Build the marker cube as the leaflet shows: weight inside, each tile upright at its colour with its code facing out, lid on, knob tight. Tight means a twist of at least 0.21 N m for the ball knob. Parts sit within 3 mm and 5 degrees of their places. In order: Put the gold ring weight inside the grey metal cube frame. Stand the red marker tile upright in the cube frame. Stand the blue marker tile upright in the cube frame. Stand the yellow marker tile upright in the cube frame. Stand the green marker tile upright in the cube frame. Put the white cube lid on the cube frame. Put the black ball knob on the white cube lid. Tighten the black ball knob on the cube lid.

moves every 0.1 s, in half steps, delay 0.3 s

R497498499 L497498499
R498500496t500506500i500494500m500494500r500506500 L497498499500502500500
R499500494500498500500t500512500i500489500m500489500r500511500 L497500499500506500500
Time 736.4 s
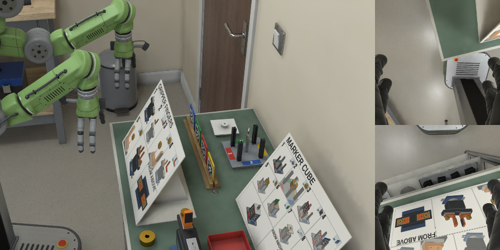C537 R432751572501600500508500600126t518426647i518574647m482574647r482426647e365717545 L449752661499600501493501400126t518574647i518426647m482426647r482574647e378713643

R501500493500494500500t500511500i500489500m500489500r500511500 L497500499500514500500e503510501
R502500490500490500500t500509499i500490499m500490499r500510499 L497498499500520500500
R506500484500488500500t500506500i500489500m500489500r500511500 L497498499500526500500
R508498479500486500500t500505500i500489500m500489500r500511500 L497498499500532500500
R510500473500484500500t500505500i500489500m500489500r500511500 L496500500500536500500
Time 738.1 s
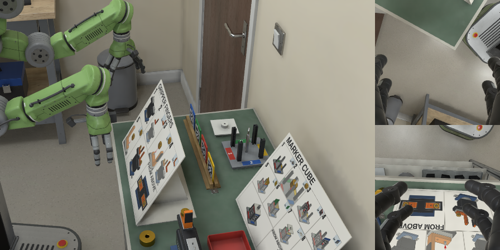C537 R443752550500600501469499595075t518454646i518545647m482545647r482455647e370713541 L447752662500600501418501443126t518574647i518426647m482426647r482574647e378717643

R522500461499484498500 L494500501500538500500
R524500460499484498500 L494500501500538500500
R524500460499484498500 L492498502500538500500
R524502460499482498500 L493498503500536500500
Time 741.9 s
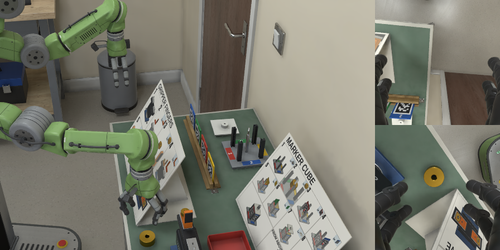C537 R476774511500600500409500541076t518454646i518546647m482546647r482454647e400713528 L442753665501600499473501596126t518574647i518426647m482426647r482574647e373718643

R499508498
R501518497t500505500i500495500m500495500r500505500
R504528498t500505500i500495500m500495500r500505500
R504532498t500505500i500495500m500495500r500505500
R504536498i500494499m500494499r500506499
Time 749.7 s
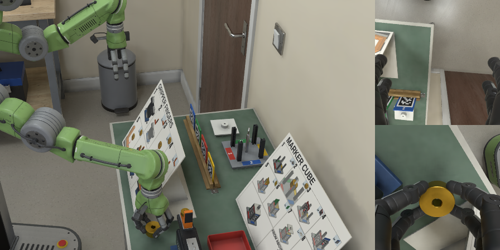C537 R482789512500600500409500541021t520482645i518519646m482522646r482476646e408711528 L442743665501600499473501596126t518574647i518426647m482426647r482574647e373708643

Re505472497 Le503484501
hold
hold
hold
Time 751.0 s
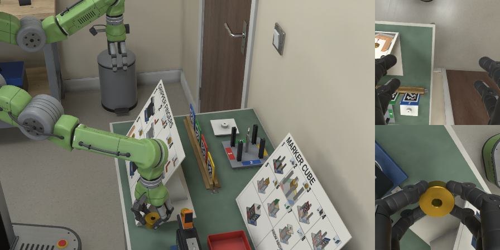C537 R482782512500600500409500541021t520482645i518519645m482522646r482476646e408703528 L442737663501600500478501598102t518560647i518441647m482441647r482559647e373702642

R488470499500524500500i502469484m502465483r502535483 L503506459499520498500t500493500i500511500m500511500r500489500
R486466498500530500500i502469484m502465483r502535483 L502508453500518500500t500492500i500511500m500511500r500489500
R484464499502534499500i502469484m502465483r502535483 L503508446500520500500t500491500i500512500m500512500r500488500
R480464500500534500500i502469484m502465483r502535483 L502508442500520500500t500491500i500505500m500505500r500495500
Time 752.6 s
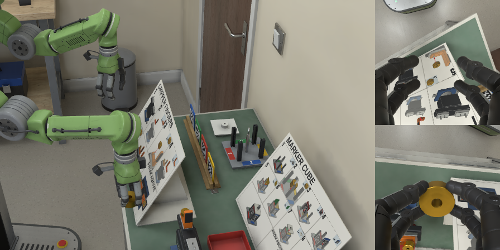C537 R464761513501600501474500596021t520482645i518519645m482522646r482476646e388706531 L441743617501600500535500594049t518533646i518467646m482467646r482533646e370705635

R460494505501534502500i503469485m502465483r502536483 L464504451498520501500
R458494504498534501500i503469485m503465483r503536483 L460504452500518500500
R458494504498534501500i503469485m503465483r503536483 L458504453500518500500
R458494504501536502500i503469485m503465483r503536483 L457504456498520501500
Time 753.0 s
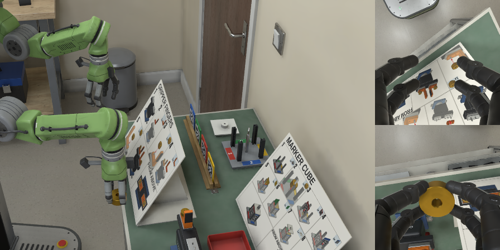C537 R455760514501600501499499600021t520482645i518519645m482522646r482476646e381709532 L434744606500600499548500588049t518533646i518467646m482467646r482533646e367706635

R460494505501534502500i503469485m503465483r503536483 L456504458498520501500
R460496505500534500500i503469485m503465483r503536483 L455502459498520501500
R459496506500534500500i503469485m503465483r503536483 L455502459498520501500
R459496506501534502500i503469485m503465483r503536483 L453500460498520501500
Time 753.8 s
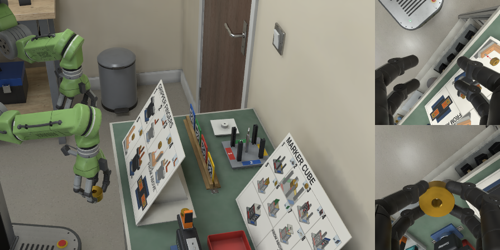C537 R439759516501600500548499588021t520482645i518519645m482522646r482476646e366713536 L416746587501600499571500570049t518533646i518467646m482467646r482533646e361706637

R462496504500534500500i503469485m503465483r503536483 L447500476501520502500
R465498505501534502500t497519492i503469485m503465483r503536483 L451500481501520502500
R468498506501534502500i503469485m503465483r503536483 L453498484498520501500
R473498504498534501500i503469485m503465483r503536483 L461498487498520501500
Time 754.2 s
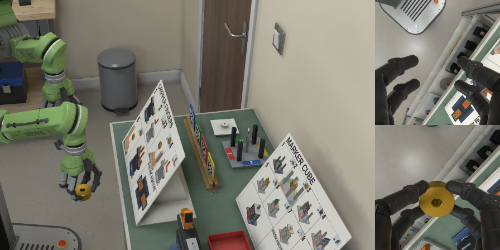C537 R431758516502600500568499573021t520482645i518519645m482522646r482476646e358715538 L404745581501600500580500560049t518533646i518467646m482467646r482533646e359705639

R477498502498534501500i503470485m503465483r503536483 L467500491499518503500
R481498502500530500500i503470485m503465483r503536483 L472498493501516502500
R483498501501524502500i503470485m503465483r503536483 L478498495500514500500
R487498501501518502500i503470485m503465483r503536483 L483500497500510500500
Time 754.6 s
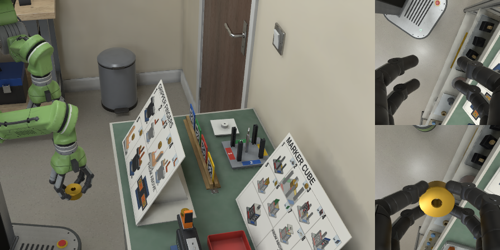C537 R425758517501600499585500553021t519482646i518518645m482522646r482476646e353716539 L396745578500600499588500547049t518533646i518467646m482467646r482533646e358705641

R492498502500512500500i503470485m503465483r503536483 L488500499498506501500e500508500
Ri503470485m503465483r503536482 L493500499
Ri504470485m503465483r503536482
Ri504470485m504465483r503536482
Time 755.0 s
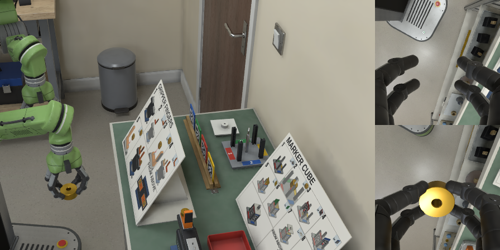C537 R423759517500600500591500541021t519482646i518518645m482522646r482476646e352717540 L393745577500600499591500540049t518533646i518467646m482467646r482533646e358706642

Ri504470485m504465483r503536482
Ri504470485m504465483r504536482
Ri504470485m504465483r504536482
R498498501i504470485m504465483r504536482
Ri504470485m504465483r504536482
Ri504470485m504465483r504536482
Ri504470485m504465483r504536482
Ri504470485m504465483r504536482
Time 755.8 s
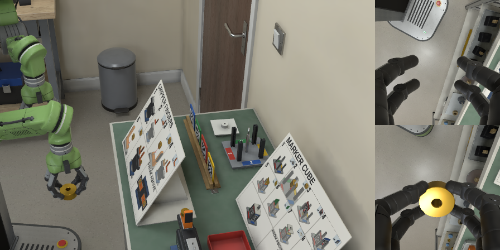C537 R422759517500600500592500540021t519482646i518518645m482523646r482476646e352717540 L392745577500600499592501540049t518533646i518467646m482467646r482533646e358706642

Ri504470485m504465483r504536482
Ri504470485m504465483r504536482
Ri504470485m504465483r504536482
Ri504470485m504465483r504536482
Ri504470485m504465483r504536482
Ri504470485m504465483r504536482
Ri504470485m504465483r504536482
Ri504470485m504465483r504536482
Ri504470485m504465483r504536482
Ri504470485m504465483r504536482
Ri504470485m504465483r504536482 B500502499
Ri504470485m504465483r504536482 B499507498
R497498503i504470485m504465483r504536482 B498515496
Ri504470485m504465483r504536482 L499498507500500500500 B497523494
Ri504470485m504465483r504536482 B497531492
Ri504470485m504465483r504536482 B496538490
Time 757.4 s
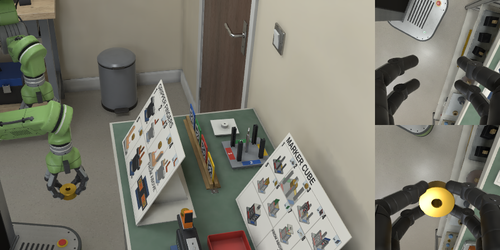C537 R422759518500600500592500540021t519482646i518518645m482523646r482476646e351717543 L392745579500600499592501540049t518533646i518467646m482467646r482533646e358706645

Ri504470485m504465483r504536482 B495545488
Ri504470485m504465483r504536482 B495550487
Ri504470485m504465483r504536482 B495555486
Ri504470485m504465483r504536482 B494559484
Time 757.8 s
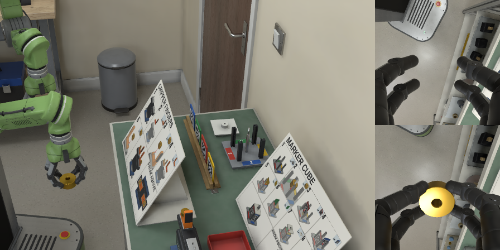C537 R419759533500600500593500537021t519482646i518518645m482523646r482476646e349717558 L392745594499600499593501537049t518533646i518467646m482467646r482533646e359706660

Ri504470485m504465483r504536482 B494562483
Ri504470485m504465483r504536482 B494565483
Ri504470485m504465483r504536482 B494567483
Ri504470485m504465483r504536482 B493568482
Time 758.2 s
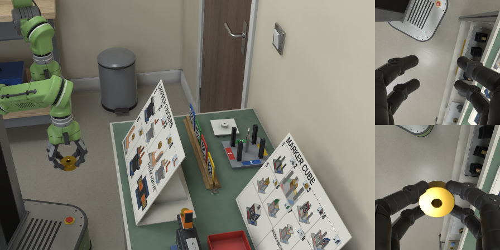C537 R416759553500600500594500533021t519482646i518518645m482523646r482476646e347717582 L391745616500600499594501533049t518533646i518467646m482467646r482533646e362706683

Ri504470485m504465483r504536482 B493567482
Ri504470485m504465483r504536482 B493567482
Ri504470485m504465483r504536482 B494564483
Ri504470485m504465483r504536482 B494561484
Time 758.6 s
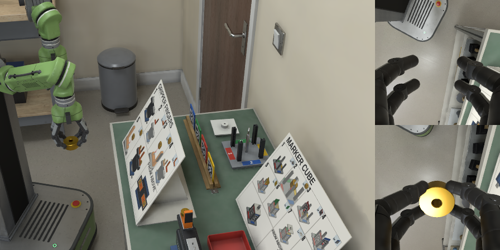C537 R414759578500600499596500528021t519482646i518518645m482523646r482476646e346717610 L392745642499600499596501528049t518533646i518467646m482467646r482533646e366706710

Ri505470485m504465483r504536482 L499500498 B494558485
Ri505470485m504465483r504536482 B494554486
Ri505470485m504465483r504536482 B495548487
Ri505470485m504465483r504536482 B496542489
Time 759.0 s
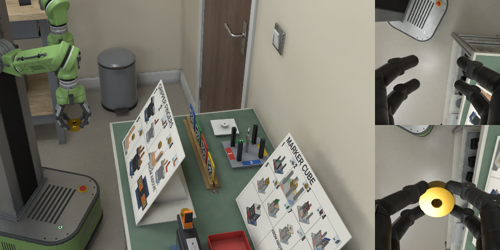C537 R413759601500600499597500523021t519482646i518518645m482523646r482476646e347717636 L394745666499600499597501523049t518533646i518467646m482467646r482533646e372706735

Ri505470485m505465483r504536482 B497535491
Ri505470485m505465482r504536481 B497528492
Ri505470485m505465482r504536481 B497520494
Ri505470485m505465482r505536481 B498513496
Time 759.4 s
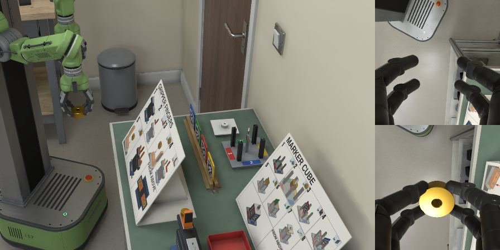C537 R413759618500600499598500520021t519482646i518518645m482523646r482476646e348717654 L396745683499600499598501520049t518533646i518467646m482467646r482533646e376706752

Ri505470485m505465483r505536482 B500506499
Ri505470485m505465483r505536482 B504506500
Ri505470485m505465482r505536481 B510512500
Ri505470485m505465482r505536481 B518521500
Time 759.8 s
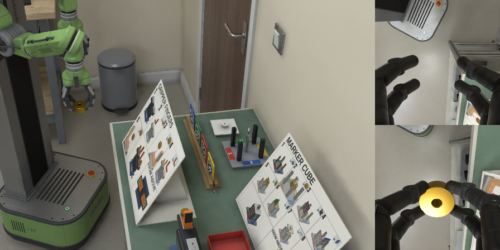C537 R413759623500600499598500519021t519482646i518518645m482523646r482476646e349717660 L397745688499600499598501519049t518533646i518467646m482467646r482533646e378706758

Ri505470485m505465482r505536481 B525530500
Ri505470485m505465482r505536481 B531538500
Ri505470485m505465482r505536481 B536545499
Ri505470485m505465482r505536481 B540549499
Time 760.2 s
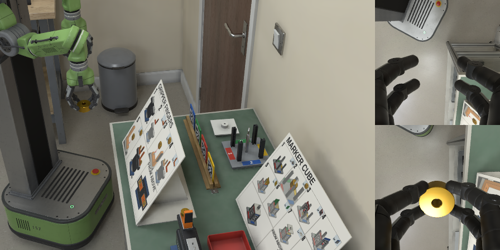C537 R420759627501600500598499519021t519482646i518518645m482523646r482476646e357717666 L404745692500600500598500519049t518533646i518467646m482467646r482533646e386706764

Ri505470485m505465482r505536481 B542552500
Ri505470485m505465482r505536481 B542552500
Ri505470485m505465482r505536481 B541551499
Ri505470485m505465482r505536481 B540549499
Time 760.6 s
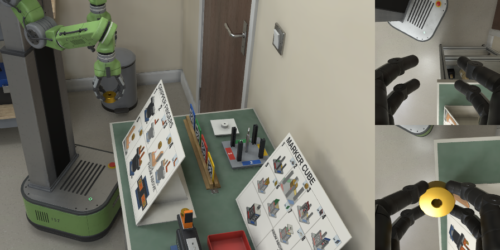C537 R443759642500600499598500519021t519482646i518518645m482523646r482476646e379717680 L428745708499600499598501519049t518533646i518467646m482467646r482533646e408706778

Ri505470485m505465482r505536481 B537546500
Ri505470485m505465482r505536481 B532540500
Ri505470485m505465482r505536481 B526533500
Ri505470485m505465482r505536481 B521525500
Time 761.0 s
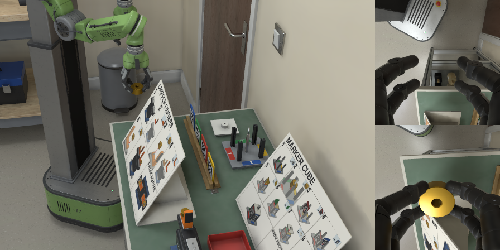C537 R466759657500600499598500518021t519482646i518518645m482523646r482476646e401717695 L450745722499600499598501518049t518533646i518467646m482467646r482533646e431706793

Ri505470485m505465482r505537481 B514517500
Ri505470485m505465482r505537481 B506507500
Ri505470485m505465482r505537481 B507504500
Ri505470485m505465482r505537481 B518506500
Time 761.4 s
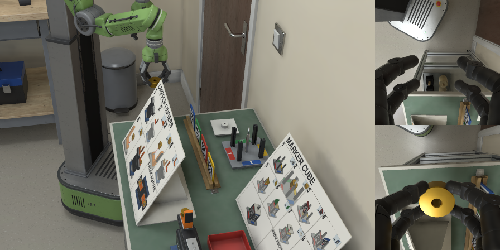C537 R478759666500600499598500518021t519482646i518518645m482523646r482477646e413717704 L463745731499600499598501518049t518533646i518467646m482467646r482533646e443706801

Ri505470485m505465482r505537481 B532511500
Ri505470485m505465482r505537481 B542515500
Ri505470485m505465482r505537481 L522504505 B548518500
Ri505470485m505465482r505537481 B550519500
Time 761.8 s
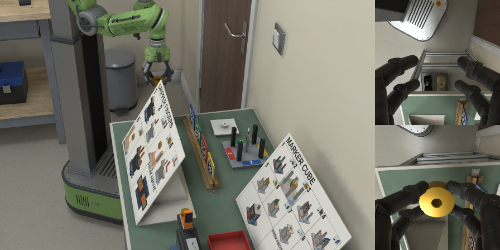C537 R482758665501600500598499518021t519482646i518518645m482523646r482477646e421717704 L467745730501600499598500518049t518533646i518467646m482467646r482533646e451706802

Ri505470485m505465482r505537481 B546517500
Ri505470485m505465482r505537481 B537513500
Ri505470485m505465482r505537481 B524508500
Ri505470485m505465482r505537481
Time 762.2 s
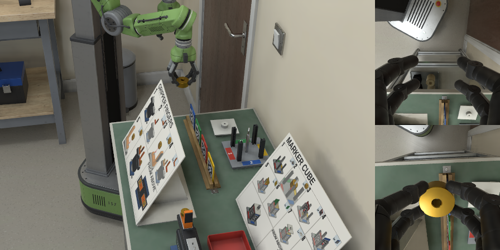C537 R509759667499600499598501518021t519482646i518518645m482523646r482477646e443717705 L493746732499600499598502518049t518533646i518467646m482467646r482533646e472706803

Ri505470485m505465482r505537481
Ri505470485m505465482r505537481
Ri505470485m505465482r505537481
Ri506470485m505465482r505537481
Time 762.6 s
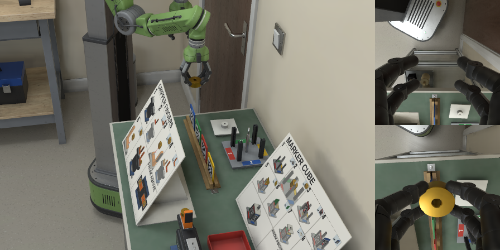C537 R513759667500600499598500518021t519482646i518518645m482523646r482477646e448717706 L498745732499600499598501518049t518533646i518467646m482467646r482533646e479706803

Ri506470485m505465482r505537481
Ri506470485m505465482r505537481
Ri506470485m505465482r505537481
Ri506470485m505465482r505537481
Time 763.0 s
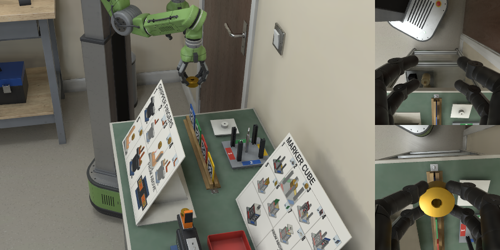C537 R513759667500600500598500518021t519482646i518518645m482523646r482477646e449717705 L497745732499600499598501518049t518533646i518467646m482467646r482533646e479706803

Ri506470485m506465482r505537481
Ri506470485m506465482r505537481
Ri506470485m506465482r505537481
Ri506470485m506465482r505537481e504510498 Le500498500
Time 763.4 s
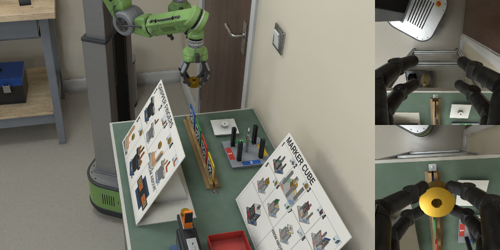C537 R513759667500600499598500518021t519482646i518518645m482523646r482477646e449717705 L497745732499600499598501518049t518533646i518467646m482467646r482533646e479706803

Ri506470485m506465482r505537481
Ri506470485m506465482r505537481
Ri506470485m506465482r506537481
Ri506470485m506465482r506537480
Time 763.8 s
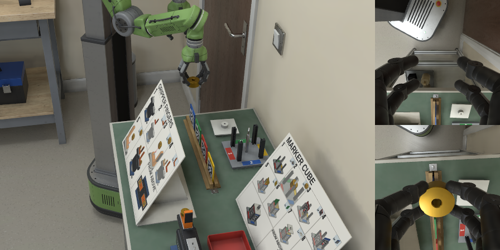C537 R513759667500600499598500518021t519482646i518518645m482523646r482477646e449719705 L498745732499600499598501518049t518533646i518467646m482467646r482533646e479706803

Ri506470485m506465482r506537480
Ri506470485m506465482r506537480
Ri506470485m506465482r506537481
Ri506470485m506465482r506537481 B504501500
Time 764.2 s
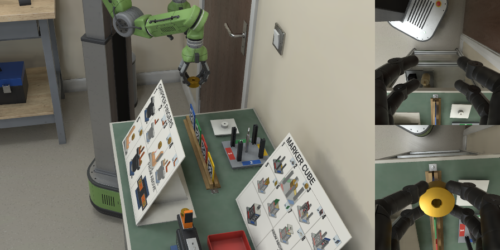C537 R513759667500600499598500518021t519482646i518518645m482523646r482477646e450719705 L497745732499600499598501518049t518533646i518467646m482467646r482533646e479706803

Ri506470485m506465482r506537480 B515502500
Ri506470485m506465482r506537480 B528504500
Ri506470485m506465482r506537480 B540505500
Ri506470485m506465482r506537480 B547507500
Ri506470485m506465482r506537480 B550507500
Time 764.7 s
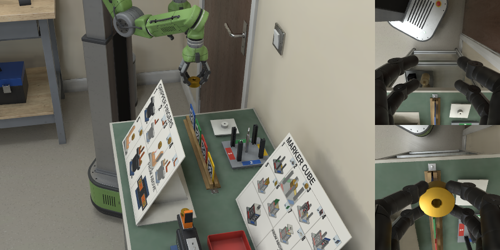C537 R515758666501600499598499518021t519482646i518518645m482523646r482477646e455719704 L500745732500600499598500518049t518533646i518467646m482467646r482533646e484706802

Ri506470485m506465482r506537480 B547506499
Ri506470485m506465482r506537480 B538505499
Ri506470485m506465482r506537480 B525504500
Ri506470485m506465482r506537480 B511502500
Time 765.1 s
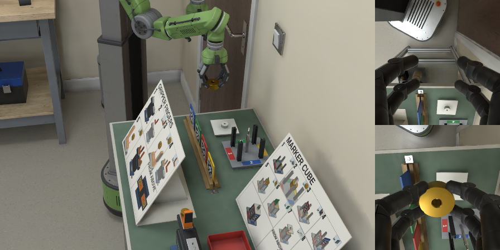C537 R537759663500600500598500518021t519482646i518518645m482523646r482477646e475719701 L522745728499600499598501518049t518533646i518467646m482467646r482533646e504706799

Ri506470485m506465482r506537480
Ri506470485m506465482r506537480
Ri506470485m506465482r506537480
Ri506470485m506465482r506537480
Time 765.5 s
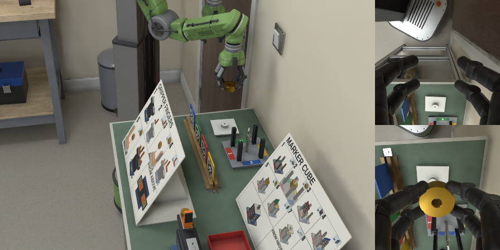C537 R546759661500600499598500518021t519482646i518518645m482523646r482477646e481718700 L531745727499600499598501518049t518533646i518467646m482467646r482533646e511706798

Ri506470485m506465482r506537480
Ri506470485m506465482r506537480
Ri506470485m506465482r506537480
Ri506470485m506465482r506537480
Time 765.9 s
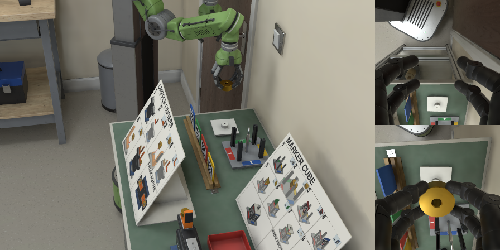C537 R545759661500600499598500518021t519482646i518518645m482523646r482477646e482719700 L529745727500600499598501518049t518533646i518467646m482467646r482533646e511706798

Ri506470485m506465482r506537480
Ri506470485m506465482r506537480
R502498499i506470485m506465482r506537480
R504498494i506470485m506465482r506537480
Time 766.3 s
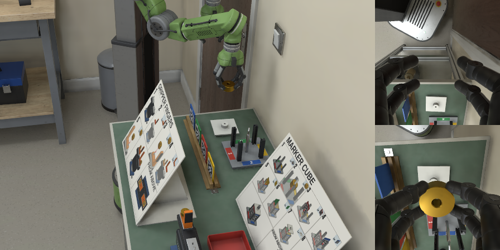C537 R545759661500600499598500518021t519482646i518518645m482523646r482477646e482718700 L530745727499600499598501518049t518533646i518467646m482467646r482533646e511706798

R508498488i506470485m506465482r506537480
R510498480i507470485m506465482r506537480
R514496469i507470485m506465482r506537480
R517496461i507470485m506465482r506537480
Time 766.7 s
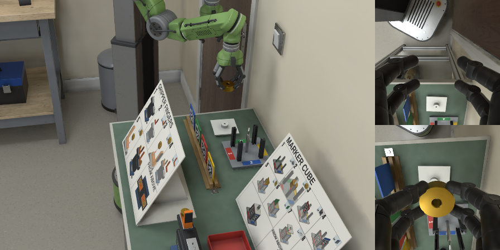C537 R546759660500600500598500518021t519482646i518518645m482523646r482477646e483719699 L530745727499600499598501518049t518533646i518467646m482467646r482533646e511706798

R520496453499498498500i507470485m506465482r506537480
R521498451i507470485m506465482r506537480
R520498449i507470485m506465482r506537480
R518500450i507470485m506465482r506537480
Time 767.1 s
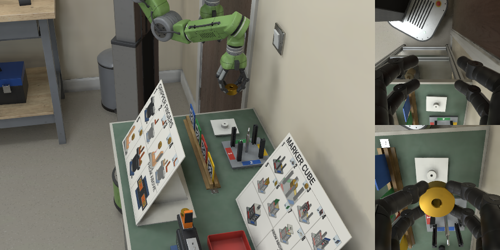C537 R549759653500600500598500518021t519482646i518518645m482523646r482477646e489718694 L530745727499600499598501518049t518533646i518467646m482467646r482533646e511706798

R517500450i507470485m506465482r506537480
R517500450498498501500i507470485m507465482r506537480
R518500452i507470485m507465482r506537480
R519500451i507470485m507465482r506537480
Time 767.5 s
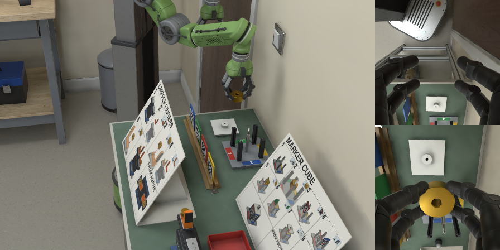C537 R554760642500600500598500519021t519482646i518518645m482523646r482477646e496718688 L530745727499600499598501518049t518533646i518467646m482467646r482533646e511706798

R518502450i507470485m507465482r506537480
R517502450i507470485m507465482r506537480
R515504451i507470485m507465482r506537480
R511512453i507470485m507465482r506537480
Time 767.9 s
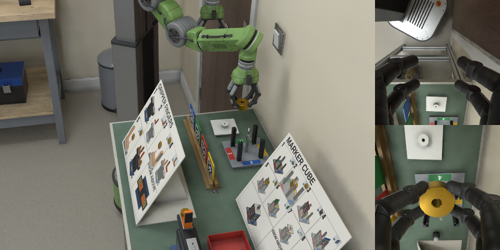C537 R558761631499600500598501520021t519482646i518518645m482523646r482477646e503716680 L530745727499600499598501518049t518533646i518467646m482467646r482533646e511706798

R507518459499498498500i507470485m507465482r506537480
R505518469i507470485m507465482r507537480
R504512476i507470485m507465482r507537480
R501508484i507470485m507465482r507537480
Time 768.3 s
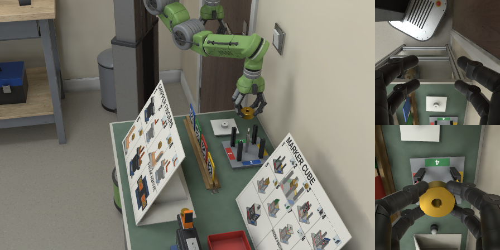C537 R561764620499600500598501520021t519482646i518518645m482523646r482477646e508715673 L530745726499600499598501518049t518533646i518467646m482467646r482533646e511706798

R501502493i507470485m507465482r507537480
Ri507470485m507465482r507537480
Ri507470485m507465482r507537480
Ri507470485m507465482r507537480
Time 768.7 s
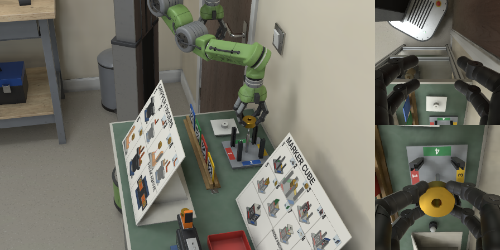C537 R562767615500600500598500521021t519482646i518518645m482523646r482477646e509715670 L530745726499600499598501518049t518533646i518467646m482467646r482533646e511706798

Ri507470485m507465482r507537480
R498496501i507470485m507465482r507537480
Ri507470485m507465482r507537480
R499498503i507470485m507465482r507537480
